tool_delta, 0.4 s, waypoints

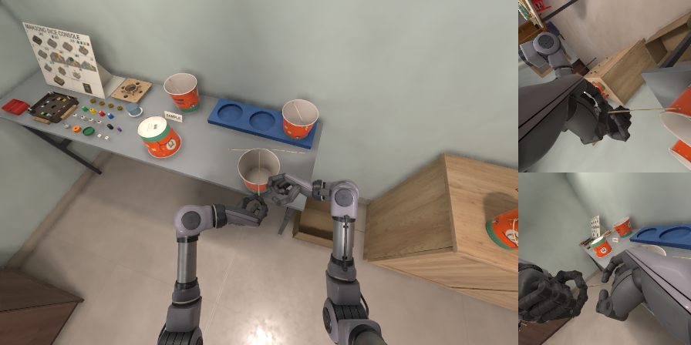R 35 589 224, -81 42 -40, -43 2 90, 4, tips 16 33 109, 22 60 110, 5 44 74, -11 40 66, -27 37 59. L 15 568 210, 63 14 76, -68 -38 63, 0, tips 14 -42 108, 21 -49 109, 5 -45 63, -12 -43 56, -28 -40 51. Base. Head 0 62. Camera 1596, 0 88 47, 100 0 0

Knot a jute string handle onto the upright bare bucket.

R503499501498503503499t500499500i500501500m500500500r500500500l499500500 L497501499499501499500t502493497i499507495m500500501r500500500l500500500
